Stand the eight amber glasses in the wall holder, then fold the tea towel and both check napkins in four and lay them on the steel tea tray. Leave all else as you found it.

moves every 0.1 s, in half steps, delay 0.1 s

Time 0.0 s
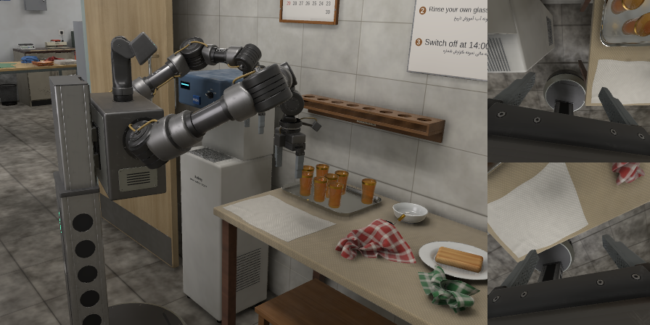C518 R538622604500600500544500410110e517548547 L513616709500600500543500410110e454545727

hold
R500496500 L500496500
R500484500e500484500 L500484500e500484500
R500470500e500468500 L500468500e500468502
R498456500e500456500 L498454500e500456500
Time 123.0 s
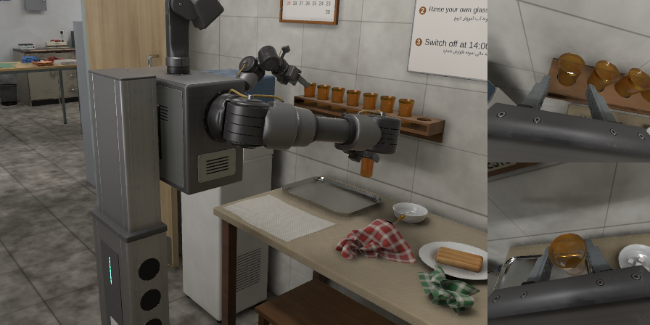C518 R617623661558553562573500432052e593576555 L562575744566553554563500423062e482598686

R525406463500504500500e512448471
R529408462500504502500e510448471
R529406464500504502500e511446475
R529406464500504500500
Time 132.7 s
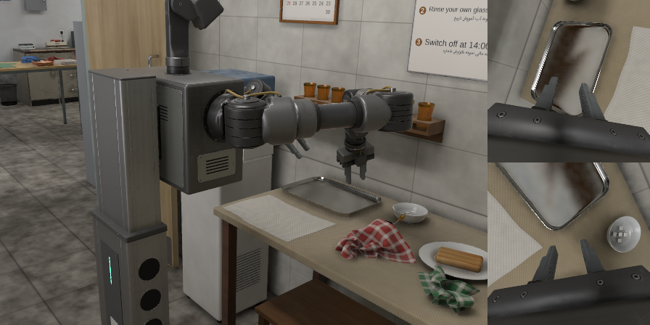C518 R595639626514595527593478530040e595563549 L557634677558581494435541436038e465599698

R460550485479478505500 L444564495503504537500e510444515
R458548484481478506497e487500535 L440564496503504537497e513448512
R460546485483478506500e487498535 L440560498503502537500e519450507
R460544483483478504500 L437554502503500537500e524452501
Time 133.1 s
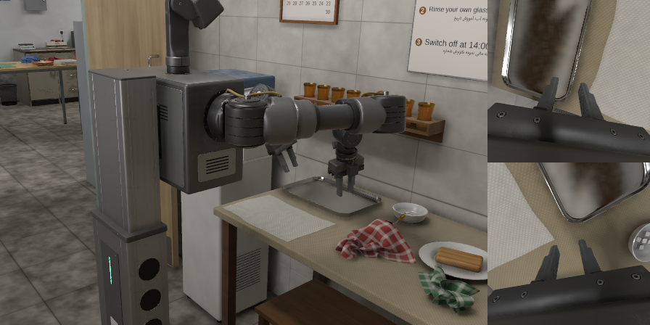C518 R586650623507599515587487547034e593564556 L545648676535594496425525439035e467589701

R464542485483482504500 L441546504503498535500e525458497
R469536488485484504500 L445540505504496533497e525466493
R473530490487488504500 L453534504502496529500e523474491
R479524491492490503503 L461524503501496522500e519478492
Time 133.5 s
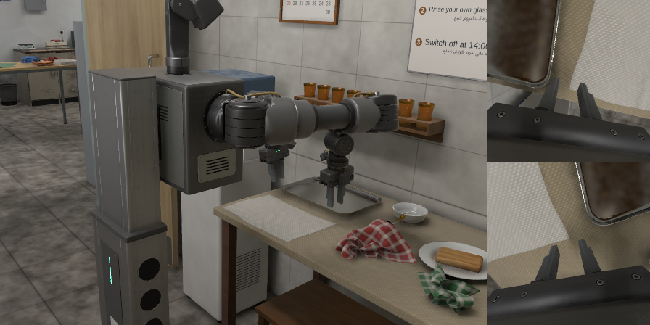C518 R579658620502600505581495559034e590567563 L533657677511599499422508438032e472581700

R485518492494492503500 L471518502502498516500e517486492
R491512495496494501500 L480512501500498512500e509494495
R494506499498498502497 L490506499e506498497
hold
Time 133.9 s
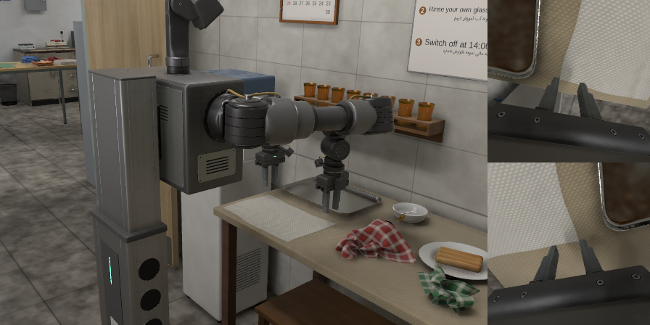C518 R576661619501600500578499563037e589569564 L528661677500600500423500436032e474580699

R500498500500500500500 L500500500
hold
hold
R500500500
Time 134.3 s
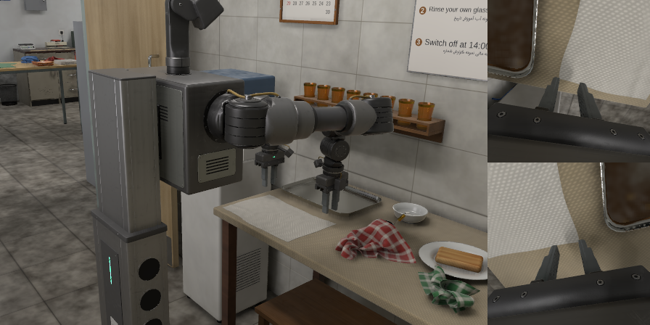C518 R576661619500600500578500563034e589569564 L528661677500600499423500436032e474579699

hold
R500500500500500500503
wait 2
R498506500500500500497 L500508498
R498514500 L500516498e506498497
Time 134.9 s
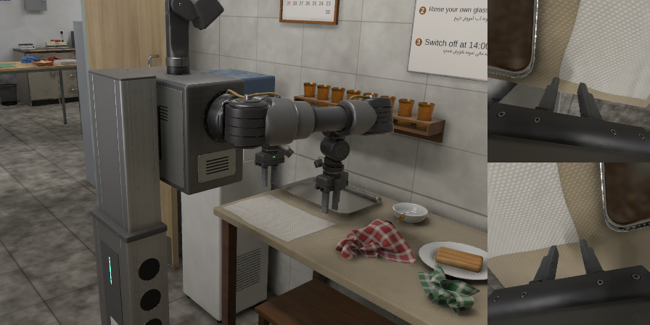C518 R576661619500600500578500563037e589569564 L528661677500600499423500436032e474580699

R500526500 L500526498e506494497
R500532500 L502530500502500500500e509494495
R500536498498498500500 L500536498e507496495
R500534498 L500534500e507498495
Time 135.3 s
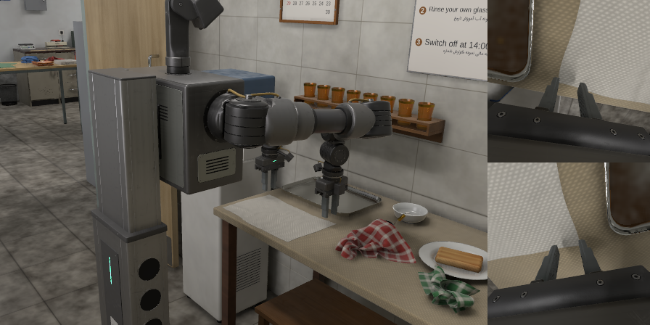C518 R576667619500600500577500563034e588573565 L528667677500600500423500436032e476579698

R498528500 L500528500e507500495
R498518500502500500503 L500520500e504500497
R500510500 Le504494499
R500504498500500500500 L500502500
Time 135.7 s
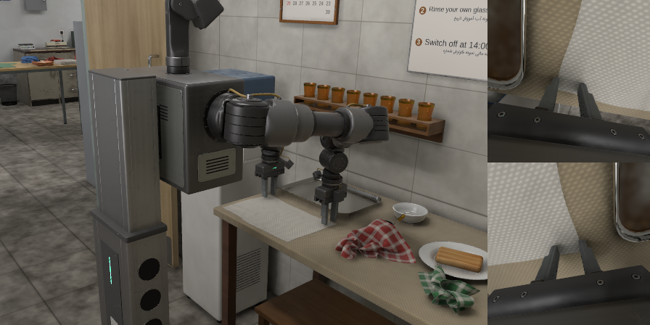C518 R575672619500600500577500564035e588576566 L528673677499600500423500436032e477579697

R500500500500500500497
hold
hold
hold
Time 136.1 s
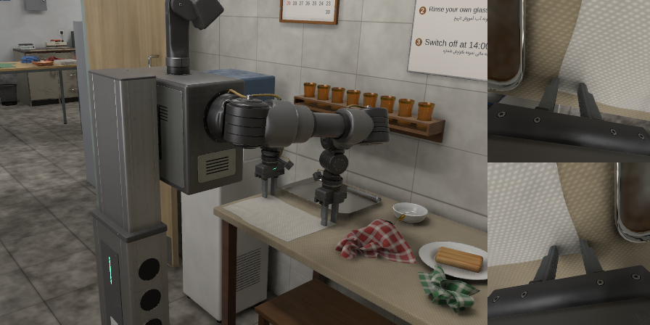C518 R576672619500600500577500564034e588576566 L528673677500600500423500436032e477578697

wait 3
R500500500500500500503
R500502500 L500502500
R498504500 L500506500
R498506500500500500495 L500508498
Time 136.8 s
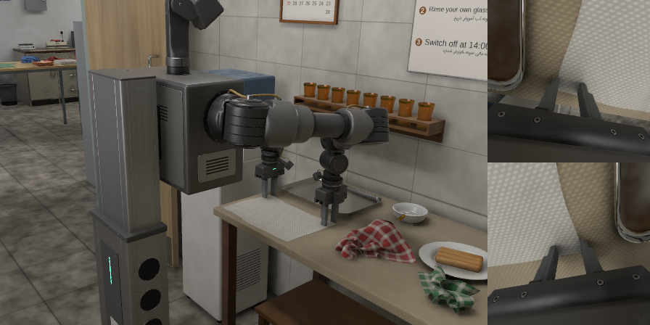C518 R575673619500600500577500564037e588577566 L528673677500600500423500436032e477579697

R500506500 L500508500
R500506500 L500510500
R500506498500500500495 L500512500500502500495
L498510498
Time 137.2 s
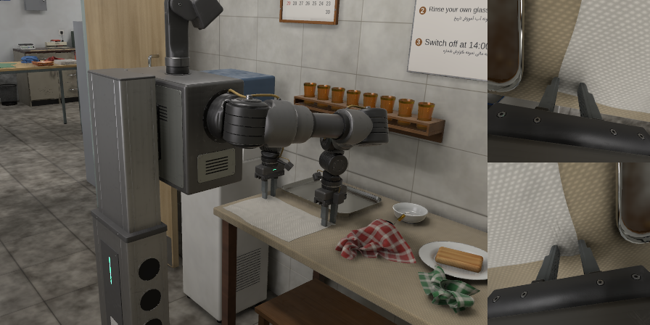C518 R575673619500600500577500564028e588577566 L528673677500600501423500436032e477579696

R500506498498500500495 L496510497500500500490
R499506496 L496508497
R497506496500500500496 L496508497500500500496
R497506496 L494508497
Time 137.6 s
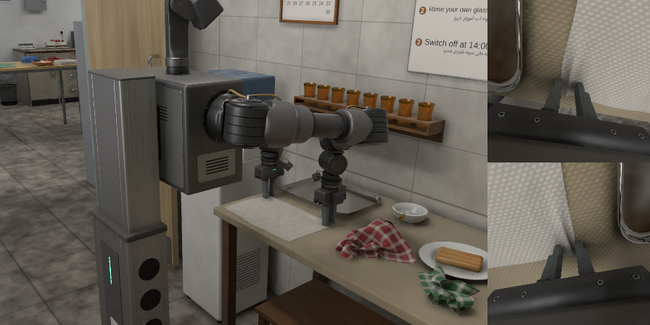C518 R575673618500600500577500564019e588577566 L528673677500600501423501437019e477579697

R497506496500500500495 L494508497500500500495
R497506496 L495508495
R497506496500500502496 L494508497498500500496
R497506496 L494508497
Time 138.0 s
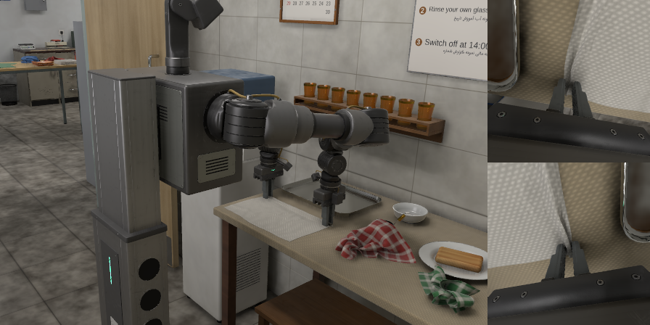C518 R574673617500600500577500564009e588577565 L527673676501600501423501437009e476579697

R497506496500500500497 L494508497500500502497
R497506496 L495508495
R497506496 L495508495
R497506496 L494510497
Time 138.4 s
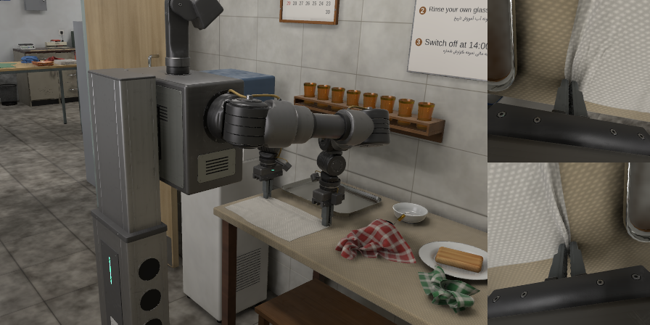C518 R573673617500600500577499564007e588577565 L526673675500600501423501437004e476579697

R497506496 L494508497
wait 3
L496510499
hold
hold
R495500495 L492504497500500500500
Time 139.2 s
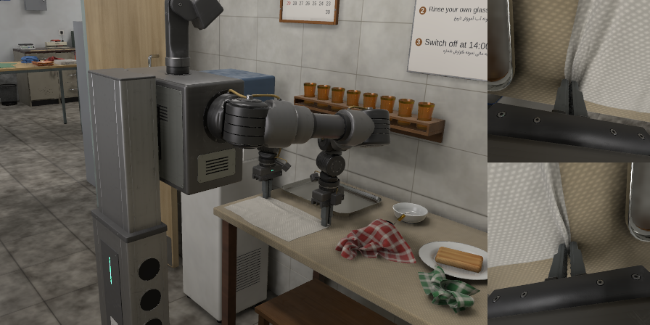C518 R573673617500600500577499564007e588577564 L526673675500600501423501437004e476579697

R491492493500502498500 L487496492502500498500
R487482490503502494500 L483484490503500496495
R483472488505500493500 L480472487505500493500
R480466483507500493500 L478466483505500493500e484472514
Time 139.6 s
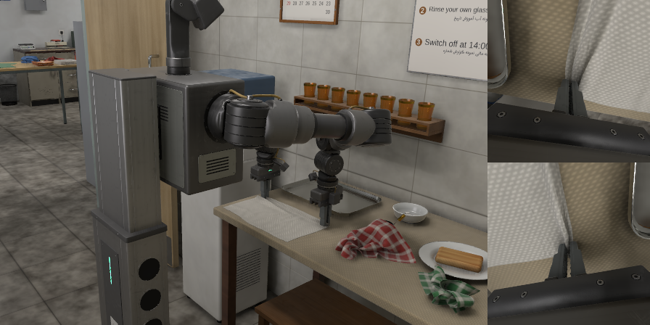C518 R571672615502600501577498563007e589576563 L524672674502600502422502437003e474579699

R478468481507500495500 L476468483505498493500e490460511
R478470481507500493500e505470493 L476470483505498493500e490466511
R476474481507500491500e502462502 L474472480507500493500e491474509
R472474480507500491500e499466504 L472474480507500491500e495470505
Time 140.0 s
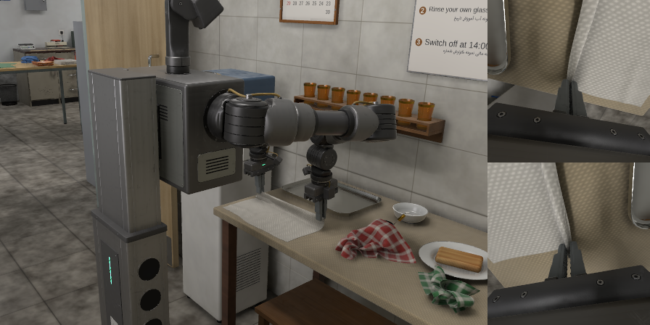C518 R567664611508599507577489563007e591569561 L518665670508599506423510436002e471571702

R470476480507500491500e499476506 L470476480510500489500e502462500
R473478478507500491500e494472511 L471478478509500491500e506470501
R475482478507500491500e491466519 L475480478507500491500e506480499
R480486483505500493500e492472517 L480486483505500493500e508486497
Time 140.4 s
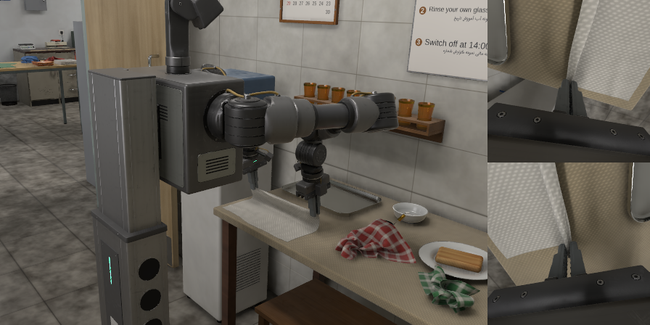C518 R561660608514598512576481562007e590565562 L513660666515598512424519437002e471566702

R485490490503500494500 L483488490505500495500e509484495
R493494495502500498500 Le509486495
R498498498
R500500498
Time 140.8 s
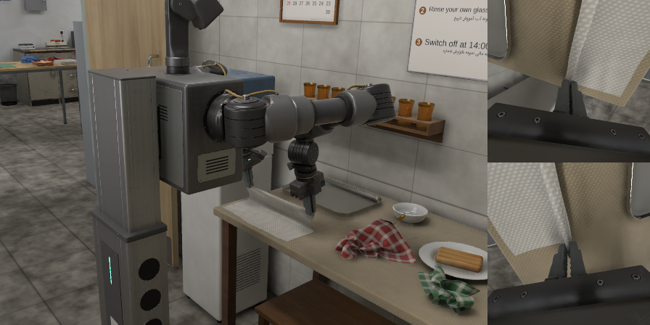C518 R558657605518597515575476562007e589561564 L510658664519597515425524438002e473562701

hold
L498500500
hold
hold
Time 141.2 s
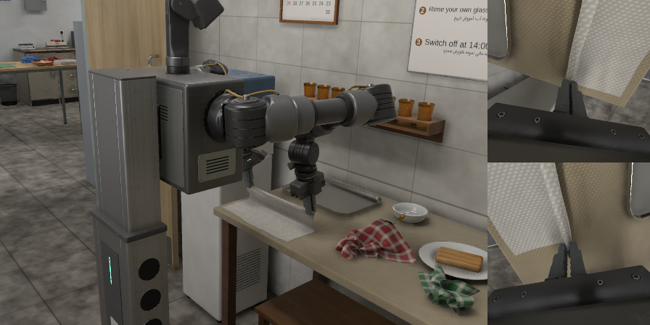C518 R558657605518597515575476562007e589561564 L510658664519597515425524438002e473562701

hold
R495502495501500496500 L497502496502500498500
R489504492503500494500 L489504492505500495500
R481506487507500493500 L481506487507500491500e522496487
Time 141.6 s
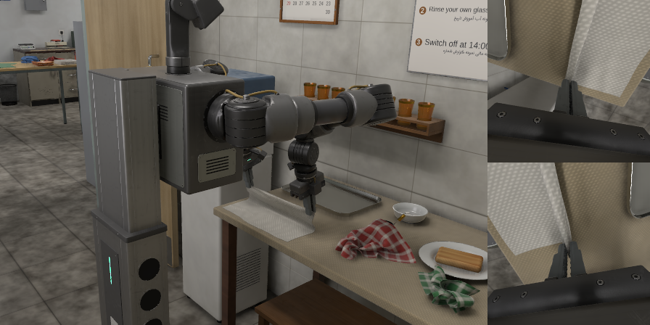C518 R557658605519597516575475562007e588562566 L509658663519597516426525438002e473563700

R476508483510500489500e477498539 L478506483510500489500e535490476
R475512478510500487500e462490559 L476508481511500489500e545494468
R474512480510500487500e455496569 L472512480511500489500e549510462
R474514482508500487500e446502574 L474514480510500489500e559506449
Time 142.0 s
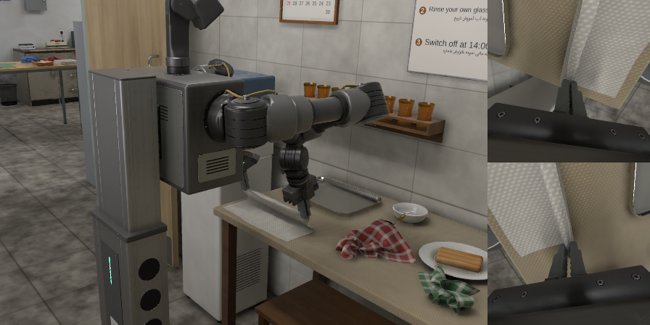C518 R553660601527594522572465560007e582561576 L504660660527594522428535440002e482563695

R474518480508500489500e433506582 L476518481510500489500e571502435
R476524481508502489500e420508586 L476524483509500491500e577510419
R476528481507502491500e410520583 L476528481509500493500e581520408
R478530483507500493500e412530571 L478530483507500493500e578524399
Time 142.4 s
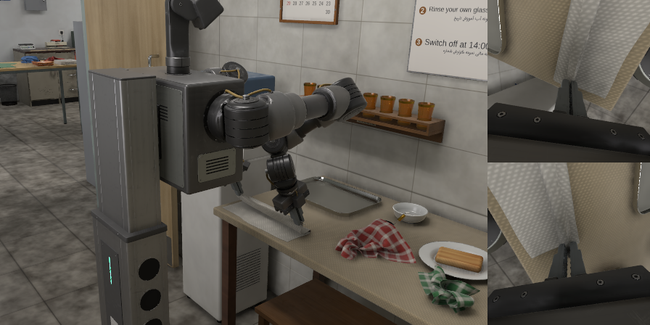C518 R548663598533590527570457557007e571562589 L500663656533590527430543442002e492564684

R480530485505500493500e418544558 L481530487507500493500e563540403
R483526488503500492500 L485526492505500495500e537546430
R489518492503500494500 L491518493504500497500e519548464
R495510495 L496510497e504532484
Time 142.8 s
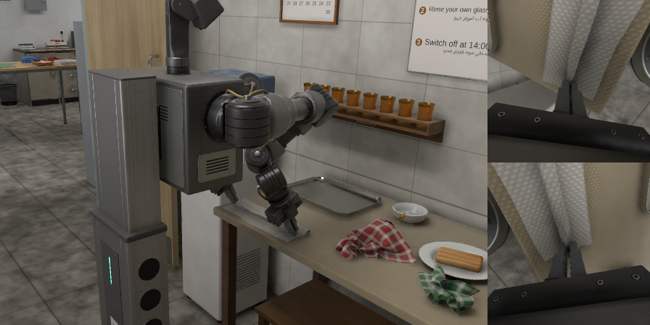C518 R544669595538587530567451556007e555570602 L496669653538587531432549444002e504571666

Le503510492
hold
hold
hold
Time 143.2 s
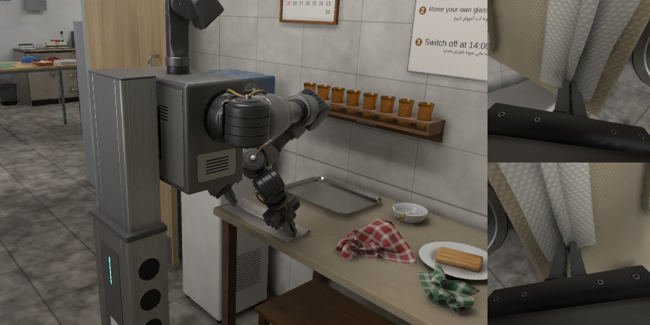C518 R543671594539587531567450555007e552573604 L495670653538587532433550445002e505575664

hold
R498498500502500500505 L500498500500500500514
R500496500502500500517 L500498500500500500522
L500496500
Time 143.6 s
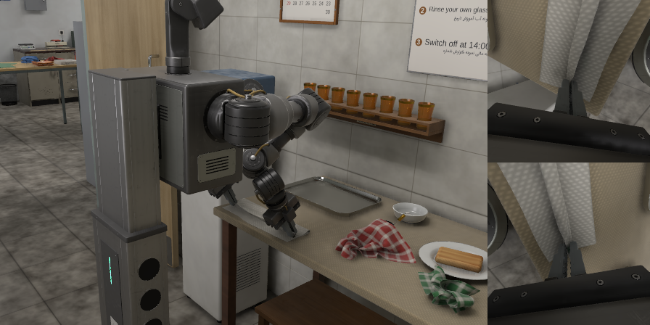C518 R543670594539587532567450555007e551573604 L495670653538587532433549445013e505574664

R500496500
hold
hold
hold
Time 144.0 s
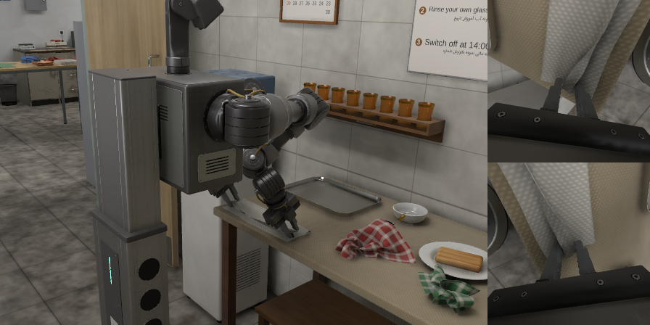C518 R543670594539587532567450555024e551572604 L495670653538587532433550445024e505574664

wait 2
R498498500498500502500 L495498495498500502500
R496498497496500503500 L491496493495500505500e494482511
R495498493495500507500 L487492490493500509500e488470533
R491496491493500509500 L485492488488500513500e468464558
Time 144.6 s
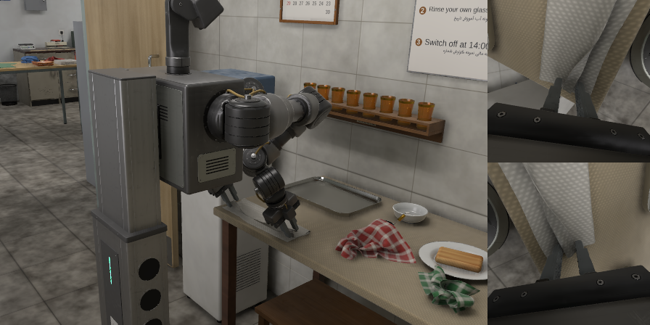C518 R542670594537588530568452556024e555571602 L494669652536588530432547444024e504571667

R489494490490500511500 L483490488486500514500e454468571
R487494492490500511500 L485488488486500516500e450474576
R489492490490500513500 L489484489488506515500e444488573
R491490491490500513500 L493484491490514513500
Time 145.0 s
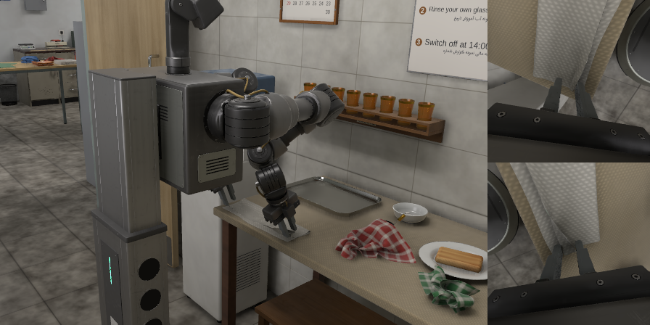C518 R540669592532591525571459558024e561568598 L491667650527593523428536441024e498566677

R495486491490500513500 L495482495492520515500
R497482492490500513500 L498478500494526515500
R505468493488500515500 L502472502494530515500
R513456494486500516500 L502472500494532517500
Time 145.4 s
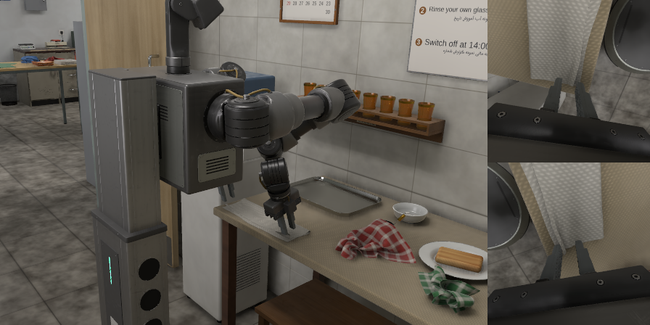C518 R539665590522596517574472561024e574561586 L490663649519597514415523452024e485561692

R523446495485500518500 L506476501494532517500
R529444492485500520500 L508480501494534515504
R540446489488504517500 L508486503496534514500
R550454486492506511500 L505492505497534510500
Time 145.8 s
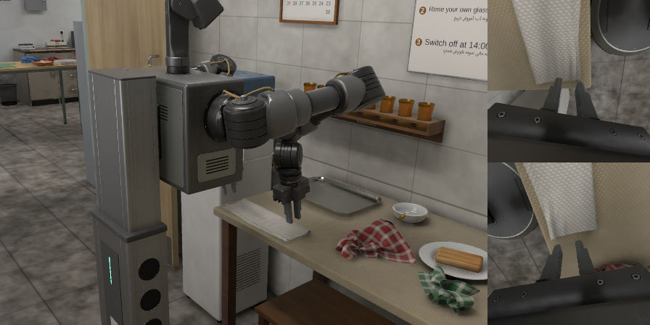C518 R544654589509599507577488563024e586548567 L492658649510599506404511473028e479556696

R561464482497510508500 L508496503499536506500
R567474479497512504500 L508496503500536502500
R572476475498512502500e523474416 L508498503500538502500
R572476475498512502500 L507500505500536502500e494494503
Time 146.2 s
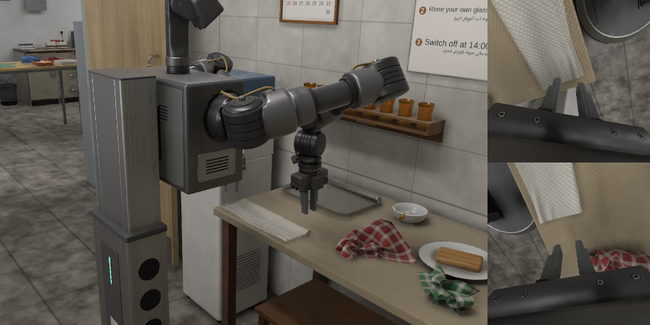C518 R557647585505600504582494557024e593542548 L493657650507600503400507499028e476556698

R569476479498512502500 L507500505499536504504
R569476479498512502500e519506420 L508500503499536504503
R570476477498512502500e516514421 L510502503500536502500
R570476477499512504500e507500430 L512504504500538502500
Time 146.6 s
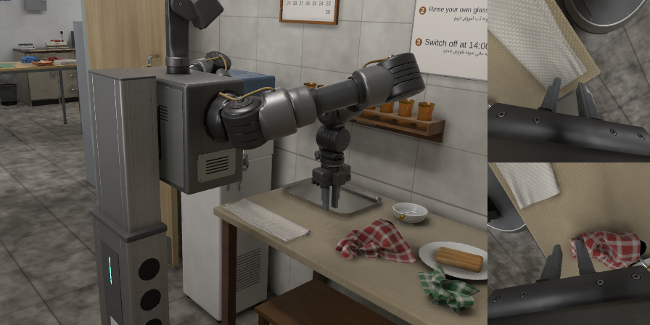C518 R572641580504600502586496550024e596541531 L495657651505600502403504525031e475555699

R570478477500512502500 L510502503500538502500
R567476479498512502500 L509502505500536502503
R565476478498512502500 L509502505499536504500
R563478482498512502500 L509502505499536504504
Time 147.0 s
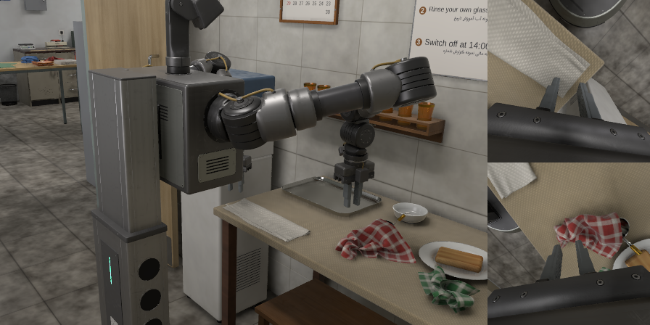C518 R586637575501600501590498543024e596539520 L497658652503600500414503550031e475556699

R557482481498510502500 L510502503500534502500
R548484484498508502500 L510502503500530502500
R538486489500506500500 L508502503500526502500
R532488490500506500500 L504502503500522502500
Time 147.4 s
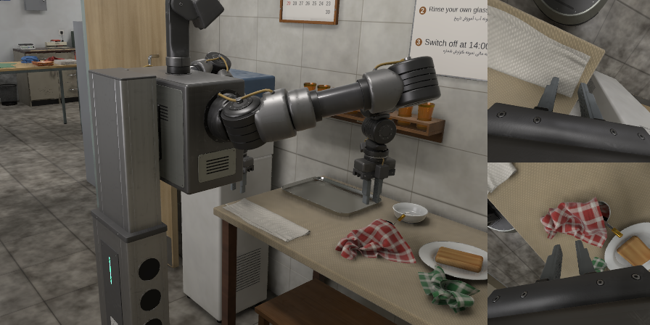C518 R597633572500600500593500537024e596539516 L499658652501600500426501567035e475556699

R523492491 L504502503500516500500
R517494494500504500500 L504500503500512500500
hold
R504498501 L500500500
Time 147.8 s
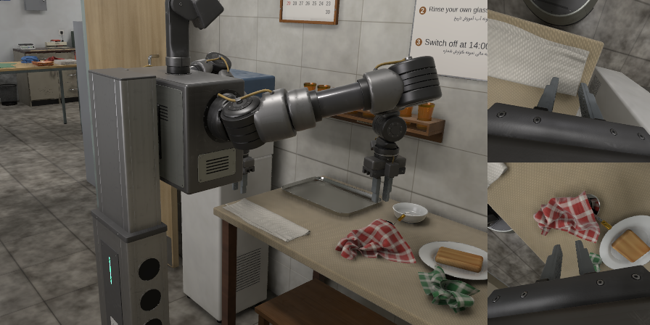C518 R602631570499600500594500534024e595539514 L500659653500600499436501577035e476556699

hold
hold
hold
R498500500 L498508500500500500504
L498518502
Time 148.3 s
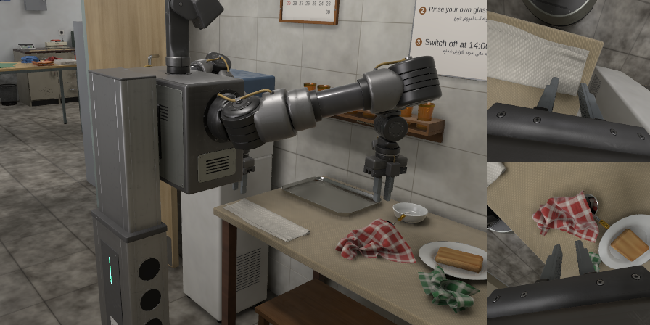C518 R602631570500600500594500533024e595538514 L500659653500600499436501577035e476556699

L497528504
L497536504500500500503
L497542504e506528497
L497540504e506528497
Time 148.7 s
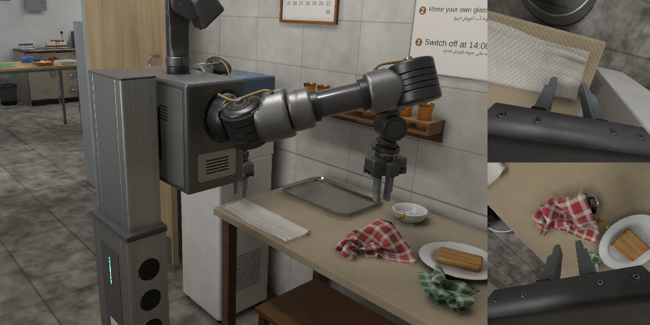C518 R602631570500600500594500533024e595539514 L499665653500600499436501577038e476562699

Re497492504 L499532504502500500500
L498522502
L500510502
hold
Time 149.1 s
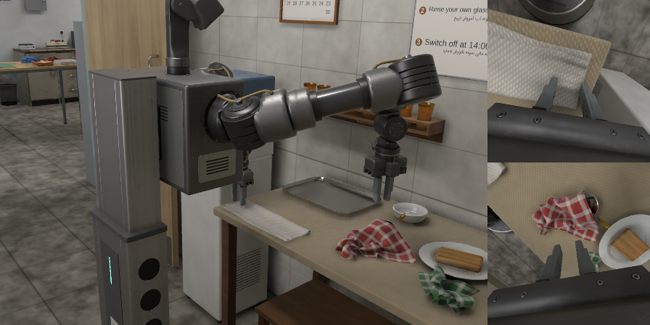C518 R602631570500600500594500533024e595537514 L499671654500600500436500577038e477566698

L500500500
hold
hold
L498502500
L500504500
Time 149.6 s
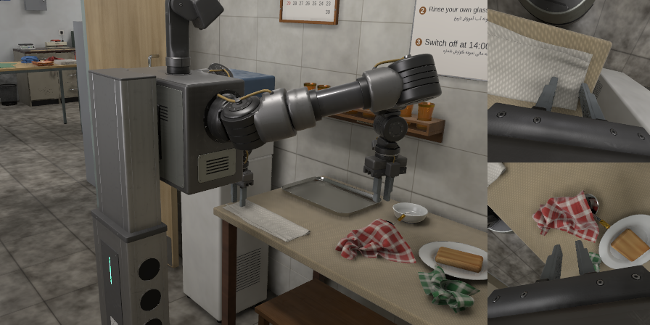C518 R602631570500600500594500533024e595537514 L499672654500600500436500577038e477566698

L500506500
L500506500
L500508500
L500508500
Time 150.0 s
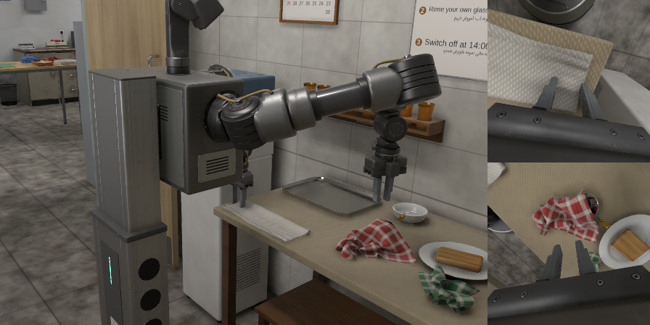C518 R602631570500600500594500533024e595537514 L499673654500600500436500577038e477567698

L500506498500500500495
L502508498
L503508496498500500490
L505508495
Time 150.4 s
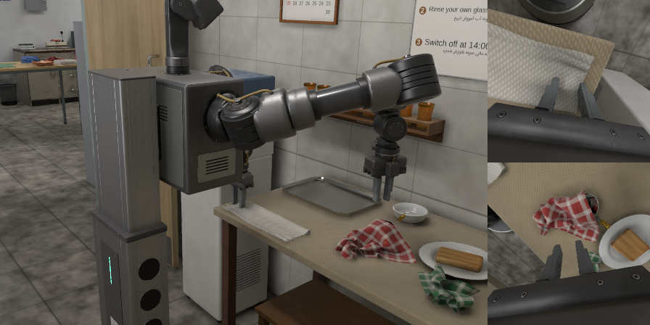C518 R602631570500600500594500533024e595537514 L499673654500600500436500577028e477568698

L505508495498500500493
L505508493
L505506495500500500495
L505506495
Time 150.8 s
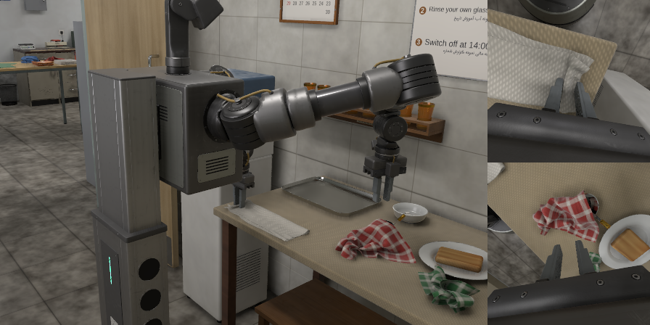C518 R602631570500600500594500533024e595538514 L500673653500600500436500577017e478568697

L505506495498500500494
L505506493
L505506495500500500497
L503508494
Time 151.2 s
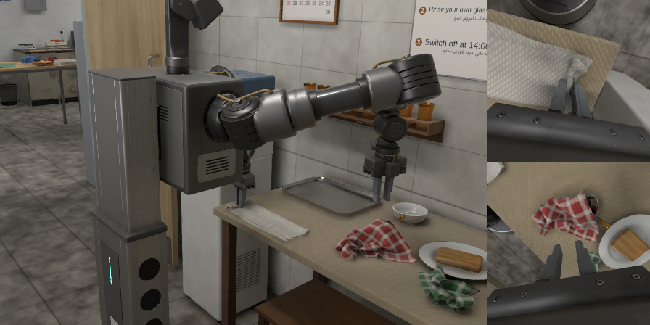C518 R602631570500600500594500533024e595538514 L501673652500600500437499577008e479568696

L503506494
L505506493
hold
hold
